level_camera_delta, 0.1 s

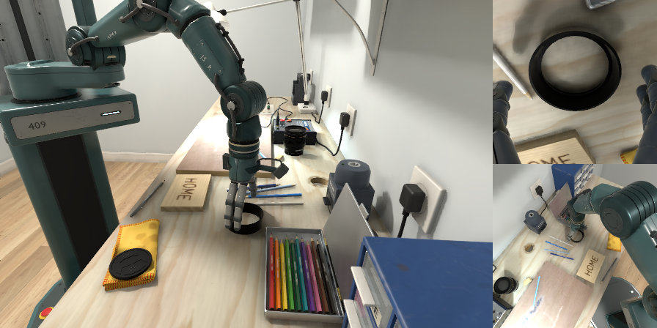R -6 338 490, 0 100 0, -35 0 -94, 106, tips 0 -61 122, 10 61 123, -10 61 123. Camera 381, 0 43 90, 100 0 0

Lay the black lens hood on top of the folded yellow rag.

R500517500500500500500t500500500i500500500m500499500
